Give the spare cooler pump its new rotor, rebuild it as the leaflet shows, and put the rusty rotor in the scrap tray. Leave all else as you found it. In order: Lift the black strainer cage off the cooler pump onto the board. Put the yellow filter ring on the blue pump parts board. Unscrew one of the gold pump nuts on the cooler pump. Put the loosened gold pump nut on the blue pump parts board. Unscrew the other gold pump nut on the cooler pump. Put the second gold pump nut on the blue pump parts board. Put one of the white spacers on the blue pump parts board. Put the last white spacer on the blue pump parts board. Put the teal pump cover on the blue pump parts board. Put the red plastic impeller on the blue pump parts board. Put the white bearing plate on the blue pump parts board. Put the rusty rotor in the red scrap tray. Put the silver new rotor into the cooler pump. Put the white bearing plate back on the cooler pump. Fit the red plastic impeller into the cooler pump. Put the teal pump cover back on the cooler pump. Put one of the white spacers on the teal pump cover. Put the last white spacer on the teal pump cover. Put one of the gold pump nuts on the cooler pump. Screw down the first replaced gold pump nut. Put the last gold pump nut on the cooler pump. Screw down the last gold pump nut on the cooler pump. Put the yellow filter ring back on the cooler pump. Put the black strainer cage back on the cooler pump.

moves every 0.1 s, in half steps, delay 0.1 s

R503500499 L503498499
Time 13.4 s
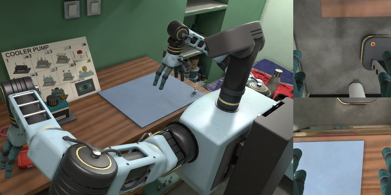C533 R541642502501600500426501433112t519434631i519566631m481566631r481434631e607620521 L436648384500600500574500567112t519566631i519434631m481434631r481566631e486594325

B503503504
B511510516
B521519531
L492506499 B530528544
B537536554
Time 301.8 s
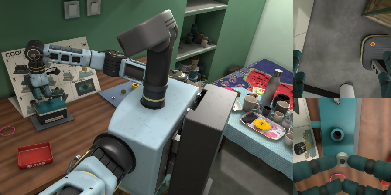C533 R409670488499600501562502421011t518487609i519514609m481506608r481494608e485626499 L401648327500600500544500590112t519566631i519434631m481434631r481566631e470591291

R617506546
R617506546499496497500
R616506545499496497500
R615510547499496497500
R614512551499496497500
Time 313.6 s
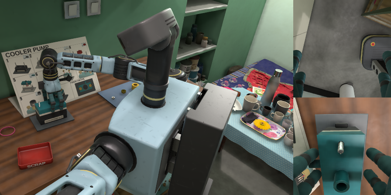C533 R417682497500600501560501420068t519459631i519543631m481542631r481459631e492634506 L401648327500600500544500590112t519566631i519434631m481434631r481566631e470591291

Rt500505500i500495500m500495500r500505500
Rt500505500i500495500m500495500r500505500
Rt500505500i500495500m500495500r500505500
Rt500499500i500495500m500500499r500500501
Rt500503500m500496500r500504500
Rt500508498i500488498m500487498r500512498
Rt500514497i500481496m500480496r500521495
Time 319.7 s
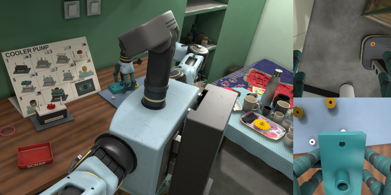C533 R492669530499600501560502420052t519466631i519535631m481535631r481467631e568619519 L401648327500600500544500590112t519566631i519434631m481434631r481566631e469592291

R614506549
R615506547
R612506548
R612506548
R612506550
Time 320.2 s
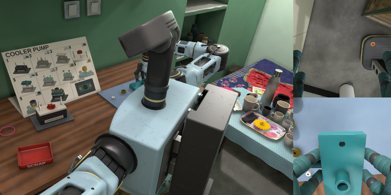C533 R519671542499600501560501420052t519466631i519535631m481535631r481467631e585611506 L401648327500600500544500590112t519566631i519434631m481434631r481566631e469592291

R612506550
R612510550
R609518547e524498468
R593540542
R573564532
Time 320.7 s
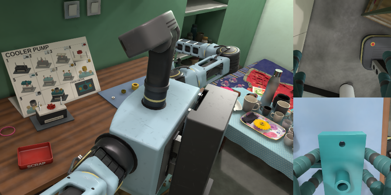C533 R544674552499600501560501420052t519467631i519535631m481535631r481467631e594608496 L401648327500600500544500590112t519566631i519434631m481434631r481566631e469592291

R544584520
R519590507
R502580501
R498560499
R499536497
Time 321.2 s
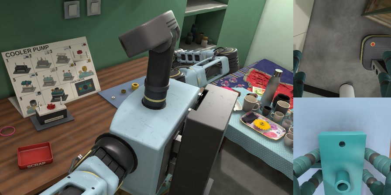C533 R551692556499600500560501420052t519467631i519535631m481535631r481467631e593610497 L401648327500600500544500590112t519566631i519434631m481434631r481566631e469592291

hold
hold
hold
hold
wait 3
R499498497e502508501
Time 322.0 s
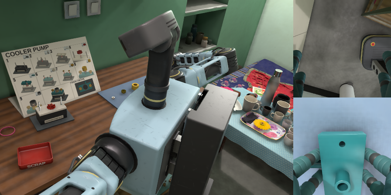C533 R551695556499600501560501420052t519467631i519535631m481535631r481467631e593610498 L401648327500600500544500590112t519566631i519434631m481434631r481566631e469592291

hold
hold
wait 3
R500500500
R501504498
R501504498
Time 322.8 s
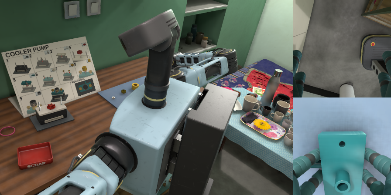C533 R551695556500600501560501420052t519467631i519535631m481535631r481467631e593611498 L401648327500600500544500590112t519566631i519434631m481434631r481566631e469592291

R501504498
R501504498
R501504498
R503504499
R502504501
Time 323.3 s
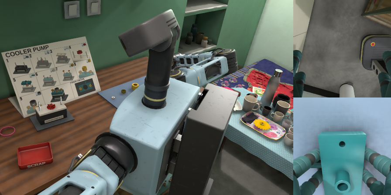C533 R551696555499600501560501420052t519467631i519535631m481535631r481467631e593611498 L401648327500600500544500590112t519566631i519434631m481434631r481566631e469592291

R500504500
R500504500
R501498498
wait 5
R500500500t500511499i500482496m500481497r500519496
Rt500505500i500492499m500492499r500508499
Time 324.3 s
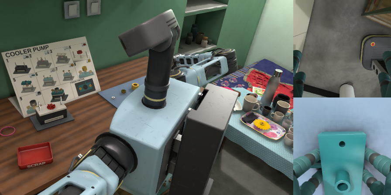C533 R551697556499600501560501420052t519466631i519535631m481535631r481467631e593611499 L401648327500600500544500590112t519566631i519434631m481434631r481566631e469592291

Rt500499500i500501500m500501500r500499500
Rt500497500i500503500m500503500r500497500
Rt500496500i500504500m500504500r500496500
Rt500489500i500510500m500510500r500489500
Rt500491500
Ri500506500m500506500r500493500
Ri500502500m500502500
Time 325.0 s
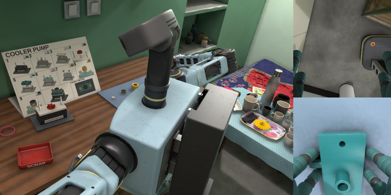C533 R551697556499600501560501420071t519457631i519543631m481544631r481458631e592611499 L401648327500600500544500590112t519566631i519434631m481434631r481566631e469592291

hold
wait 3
R501488498
R501470498
R499446497
R495424496
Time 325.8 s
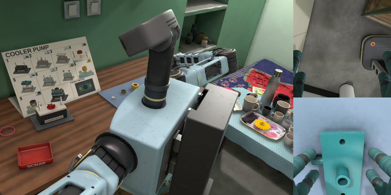C533 R551694556499600501560501420074t519455631i519545631m481545631r481455631e593611498 L401648327500600500544500590112t519566631i519434631m481434631r481566631e469592291

R477416488
R453416477e501494496
R427436466e492500510
R407458458e482506526
R396476453e472508537
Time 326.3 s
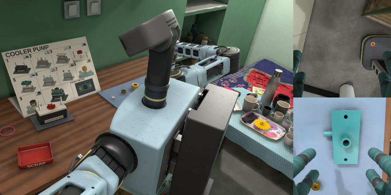C533 R544678552499600502560502420075t519455631i519545631m481545631r481455631e594608496 L402648327500600500544500590112t519566631i519434631m481434631r481566631e469592291

R390484451e466510543
R390486451e457514549
R393486449e452518551
R393486449e445522553
R391484449
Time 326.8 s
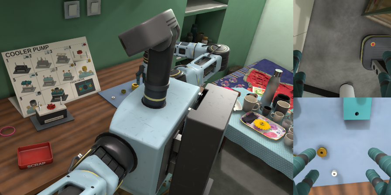C533 R517674541500600501560501420075t519455631i519545631m481545631r481455631e586611506 L401648327500600500544500590112t519566631i519434631m481434631r481566631e469591291

R391486449
R390486451
R392486451
R392486451
R393486449
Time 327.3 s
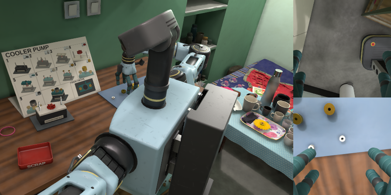C533 R492671530500600501560501420075t519455631i519545631m481545631r481455631e570618518 L401648327500600500544500590112t519566631i519434631m481434631r481566631e469592291

R393486449
R395484450
R393484449e383524514
R392484451
R392484451
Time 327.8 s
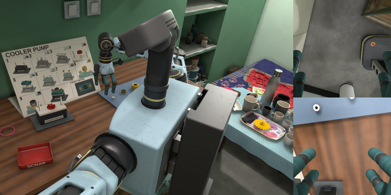C533 R467667520500600501560501420075t519455631i519545631m481545631r481455631e545626525 L401648327500600500544500590112t519566631i519434631m481434631r481566631e469592291

R393486449
R395486450
R395490450
R395494450
R395502450
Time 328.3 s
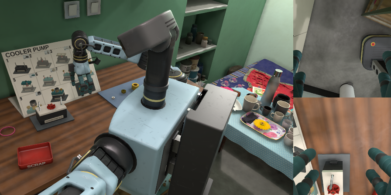C533 R443665509501600501560500420075t519455631i519545631m481545631r481455631e518628522 L401648327500600500544500590112t519566631i519434631m481434631r481566631e469592291

R397510449
R402518453
R410522455
R424520463
R442516471
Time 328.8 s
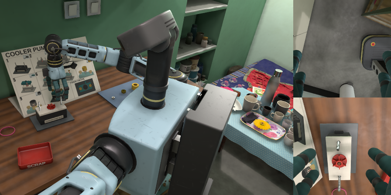C533 R420668498501600501560500420075t519455631i519545631m481545631r481455631e496627510 L401648327500600500544500590112t519566631i519434631m481434631r481566631e470592291

R466510484
hold
R497502501
hold
hold
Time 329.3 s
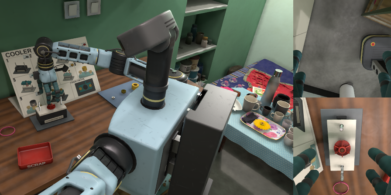C533 R414669495500600501560501420075t519455631i519545631m481545631r481455631e489627503 L401648327500600500544500590112t519566631i519434631m481434631r481566631e470592291

hold
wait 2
R506500502
hold
hold
R504498501
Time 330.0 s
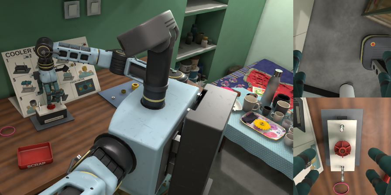C533 R414669495499600501560501420075t519455631i519545631m481545631r481455631e489627504 L401648327500600500544500590112t519566631i519434631m481434631r481566631e470592291

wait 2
R504504501500506500500t500509500i500492500m500491500r500509500
R504508501500514500500t500512500i500488500m500488500r500512500
R504514501500522500500t500512500m500488500r500512500
R504516499500528500500t500505500i500490500m500494500r500505500
R503520499500532500500t500505500i500495500m500495500r500505500
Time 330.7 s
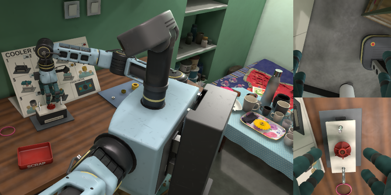C533 R414671495500600501554501416055t519465631i519536631m481536631r481465631e489628504 L401648327500600500544500590112t519566631i519434631m481434631r481566631e470592291

R502520501500534500500t500502500i500498500m500498500r500502500
R502520501499534502500t500506499i500493499m500491499r500510499
R504520501499532502500t500502499i500495499m500496499r500504499
R504520499500532500500t500508499i500487498m500488498r500511498
R504520499500532500500t500499500i500502500m500502500r500498500
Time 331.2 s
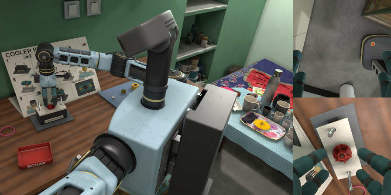C533 R414675495500600501531501405041t519471630i519528631m481528631r481472631e490630504 L401648327500600500544500590112t519566631i519434631m481434631r481566631e470592291

R504516499500528500500t500498501m500503501
R504512501500522500500
Rr500497501
Rt500499500
R502500501
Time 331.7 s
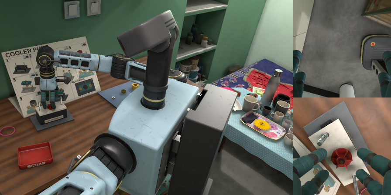C533 R415679495500600501512501401043t519471631i519530631m481529631r481471631e490632504 L401648327500600500544500590112t519566631i519434631m481434631r481566631e470592291

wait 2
R504500501
R504504501
R504508501
R502512501
R502512501
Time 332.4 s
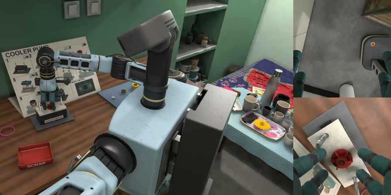C533 R415680495500600501512501401044t519470631i519530631m481530631r481470631e490632504 L401648327500600500544500590112t519566631i519434631m481434631r481566631e470592291

R502510501
R504508501
hold
hold
R503500499
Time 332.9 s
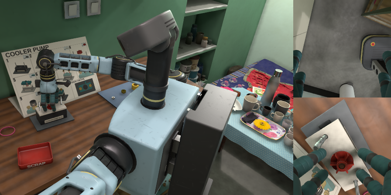C533 R415682495500600501512501401044t519470631i519530631m481530631r481470631e490633504 L401648327500600500544500590112t519566631i519434631m481434631r481566631e470592291

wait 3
Rt500503500i500497500m500496500r500504500
Rt500505500i500495500m500495500r500505500
Rm500495500r500505500
Rt500505500i500495500m500495500r500505500
Rt500505500i500496500m500495500r500505500
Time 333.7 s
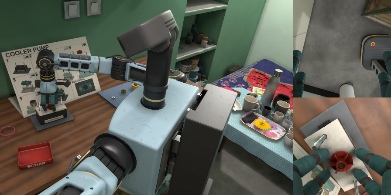C533 R414682495500600501512501401036t519474631i519526631m481525631r481474631e490633504 L401648327500600500544500590112t519566631i519434631m481434631r481566631e470592291

Rt500505500i500496500m500495500r500505500
Rt500505500i500496500m500495500r500505500
Rt500505500i500496500m500495500r500505500
Rt500505500i500496500m500495500r500505500
Rt500505500i500496500m500495500r500505500
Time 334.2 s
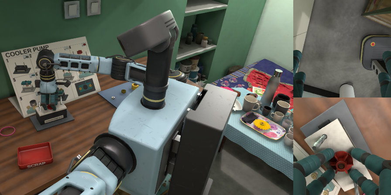C533 R414682495500600501512501401024t519481631i519521631m481519631r481481631e490633504 L401648327500600500544500590112t519566631i519434631m481434631r481566631e470592291

Rt500505500i500496500m500495500r500505500
Rt500505500i500496500m500495500r500503500
Rt500499500i500496501m500500499r500500499
Rt500504498i500493498m500492497r500509497
Rt500510495i500484493m500483492r500519492
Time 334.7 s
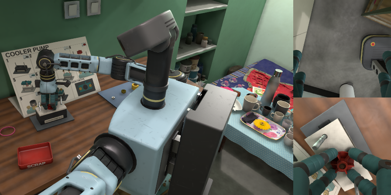C533 R414682495500600501512501401015t519486631i519517631m481515632r481484632e490633504 L401648327500600500544500590112t519566631i519434631m481434631r481566631e470592291

Rt500514494i500481491m500479491r500523490
Rt500510496i500485493m500485493r500517492
Rm500485493
hold
Rr500515493
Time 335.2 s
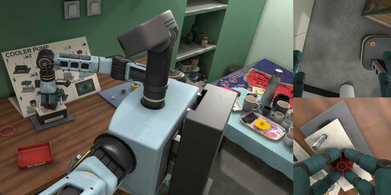C533 R414682495500600501512501401005t520490629i519511629m481510630r481490630e490633504 L401648327500600500544500590112t519566631i519434631m481434631r481566631e470592291

hold
R504498501
R504496501
R502494501
R502492501t499509496i500486493m500484492r500516492
R502492501
hold
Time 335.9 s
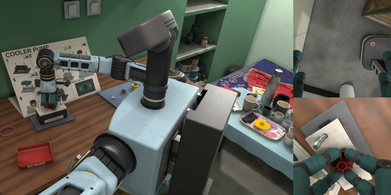C533 R414682495500600501512501401005t520491629i519511629m481510630r481490630e490633504 L401648327500600500544500590112t519566631i519434631m481434631r481566631e470592291

R504494501
R504494501
R502494501
R502496501
hold
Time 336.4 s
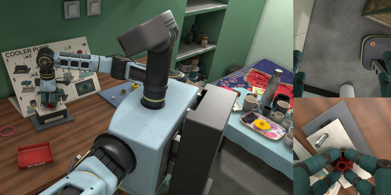C533 R414680495500600501512501401005t520491629i519511629m481510630r481490630e490632504 L401648327500600500544500590112t519566631i519434631m481434631r481566631e470592291

hold
R504498501
R504494501
R504490501
R502486501
R502486501
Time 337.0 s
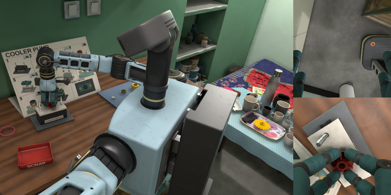C533 R414680495500600501512501401004t520491629i519511629m481510630r481490630e490632504 L401648327500600500544500590112t519566631i519434631m481434631r481566631e470592291

R502486501
R504486501
R504486499
R504488501
hold
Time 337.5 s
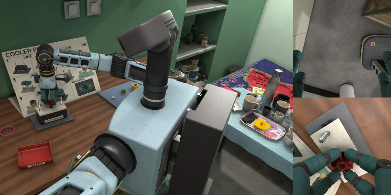C533 R414677495500600501512501401004t520491629i519511629m481510630r481490630e490631504 L401648327500600500544500590112t519566631i519434631m481434631r481566631e470592291

R502496501
hold
hold
R504482501
R504462501
R508438503
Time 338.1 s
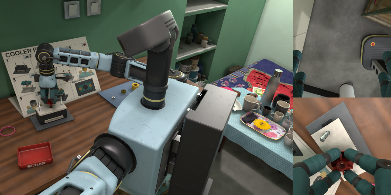C533 R414675495501600501512501401004t520491629i519511629m481510630r481490630e489630504 L401648327500600500544500590112t519566631i519434631m481434631r481566631e470592291

R516426508
R545444529
R574472549t499511495i500484492m500482491r500518491
R596496564t499512494i500482490m500479489r500521489
R604508566t499513494i500481490
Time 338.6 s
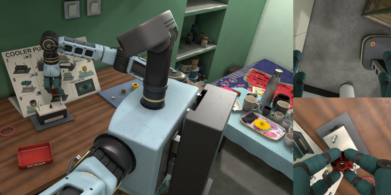C533 R421663499500600502512502401004t520491629i519511629m481510630r481490630e495626509 L401648327500600500544500590112t519566631i519434631m481434631r481566631e470592291

R606512567
R606514567m500479488
R606514567
R606514567
R606514567
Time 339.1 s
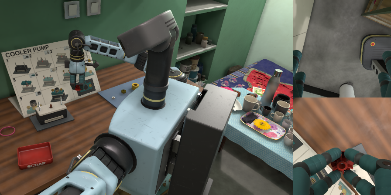C533 R443665513499600502512502401004t520491629i519511629m481510630r481490630e517629522 L401648327500600500544500590112t519566631i519434631m481434631r481566631e470592291

R606514567
R606514567
R606514567
R604514566
R604512566
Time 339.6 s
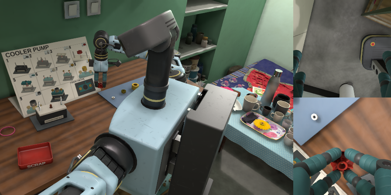C533 R466669528500600501512501401004t520492629i519511629m481510630r481490630e542627525 L401648327500600500544500590112t519566631i519434631m481434631r481566631e469592291

R604512566
R604510566
R604510565
R604510565
R604510566
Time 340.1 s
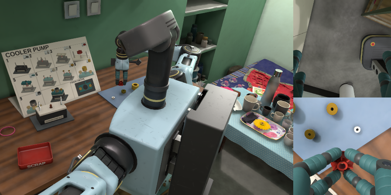C533 R487671541500600501512501401003t520492629i519511629m481510630r481490630e563621521 L401648327500600500544500590112t519566631i519434631m481434631r481566631e469592291

R604512566
R602514566
R600522565
R592542558
R576564548
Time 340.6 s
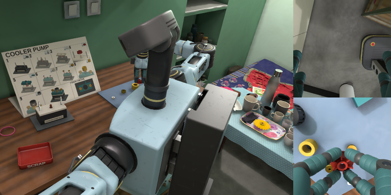C533 R512675558500600501512501401003t520492629i519511629m481509630r481490630e575614515 L401648327500600500544500590112t519566631i519434631m481434631r481566631e469592291

R553580531
R530586517
R513576507
R504560499
R501534498
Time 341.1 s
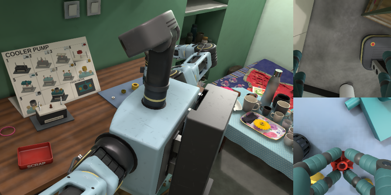C533 R523692565500600501512500401003t520492629i519511629m481509630r481490630e576614514 L401648327500600500544500590112t519566631i519434631m481434631r481566631e469592291

hold
hold
hold
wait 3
R499498497
hold
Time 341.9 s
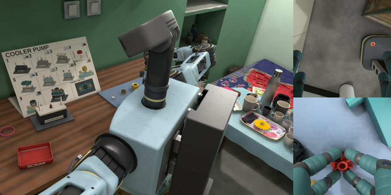C533 R523696565500600501512501401003t521492629i519511629m481509630r481490630e575615515 L401648327500600500544500590112t519566631i519434631m481434631r481566631e469592291

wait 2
R503500499
hold
R503502499
R501504498
R501506498
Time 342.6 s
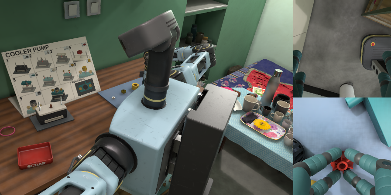C533 R523696564500600501512501401003t521492629i519511629m481509630r481490630e575615515 L401648327500600500544500590112t519566631i519434631m481434631r481566631e469592291

hold
R503504499
R503504499
R503504499
R501498498
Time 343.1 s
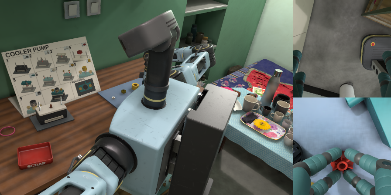C533 R523698564500600501512501401003t521492629i519511629m481509630r481490630e575615515 L401648327500600500544500590112t519566631i519434631m481434631r481566631e469592291

hold
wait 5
R502500501t499507496i500485492m500484491r500516491
Rt499493500i500500498m500501498r500500498
Rt499479502i500517501m500518501r500482501
Rt499476503i500522502m500524502r500477502
